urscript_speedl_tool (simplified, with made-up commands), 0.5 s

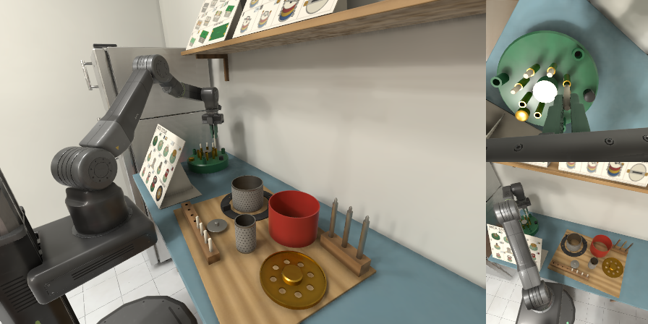R -175 340 1211, 0 100 0, 97 0 -25, 9. Base. Camera 520, -2 39 92, 100 4 0

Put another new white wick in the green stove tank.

speedl(in_tool([0.000, -0.001, 0.036, 0.00, 0.00, 0.00]), a=5)
rq_move(241)
set_base([0.000, 0.000, 0.000])
